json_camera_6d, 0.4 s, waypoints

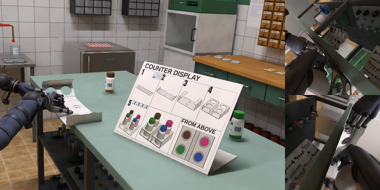R -327 65 1450, 76 29 58, -52 -26 82, 20, tips 16 22 124, 16 71 126, 6 43 74, -10 40 66, -21 39 59. L -452 8 1584, 85 0 53, -44 -55 71, 20, tips 17 -22 124, 14 -70 125, 6 -43 74, -10 -40 66, -22 -39 59. Base. Camera 510, 6 -96 -29
{"right": {"position": [-0.327, 0.065, 1.450], "rotation": [-0.386, 0.921, 0.054, -0.515, -0.264, 0.815], "gripper": 0.020, "thumb": [0.016, 0.022, 0.124], "index": [0.016, 0.071, 0.126], "middle": [0.006, 0.043, 0.074], "ring": [-0.010, 0.040, 0.066], "little": [-0.021, 0.039, 0.059]}, "left": {"position": [-0.452, 0.008, 1.584], "rotation": [-0.291, 0.838, 0.462, -0.443, -0.546, 0.711], "gripper": 0.020, "thumb": [0.017, -0.022, 0.124], "index": [0.014, -0.070, 0.125], "middle": [0.006, -0.043, 0.074], "ring": [-0.010, -0.040, 0.066], "little": [-0.022, -0.039, 0.059]}, "base": [0.000, 0.000, 0.000]}

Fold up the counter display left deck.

{"right": {"position": [-0.327, 0.073, 1.451], "rotation": [-0.393, 0.919, 0.038, -0.516, -0.254, 0.818], "gripper": 0.020, "thumb": [0.018, 0.023, 0.124], "index": [0.017, 0.072, 0.126], "middle": [0.006, 0.043, 0.073], "ring": [-0.010, 0.040, 0.067], "little": [-0.022, 0.039, 0.059]}, "left": {"position": [-0.440, 0.010, 1.561], "rotation": [-0.474, 0.574, 0.668, -0.330, -0.819, 0.470], "gripper": 0.020, "thumb": [0.014, -0.023, 0.124], "index": [0.015, -0.072, 0.125], "middle": [0.006, -0.043, 0.074], "ring": [-0.010, -0.040, 0.067], "little": [-0.021, -0.039, 0.059]}, "base": [0.000, 0.000, 0.000]}
